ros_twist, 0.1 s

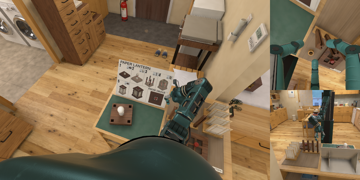R 538 -50 224, 0 0 -100, 3 -100 0, 60, tips 0 -38 152, 33 19 153, -33 19 153. Base. Camera 95 28 946, 52 22 -83, 39 -92 0

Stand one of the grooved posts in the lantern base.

twist: {linear: {x: 0.004, y: -0.028, z: -0.031}, angular: {x: 0.01, y: -0.02, z: 0.07}}
gripper: {position: 0.060}
thumb: {thumb_x: 0.000, thumb_y: 0.000, thumb_z: 0.000}
index: {index_x: 0.000, index_y: 0.000, index_z: 0.000}
middle: {middle_x: 0.000, middle_y: 0.000, middle_z: 0.000}
cmd_vel: {linear: {x: 0.000, y: 0.000}, angular: {z: 0.00}}
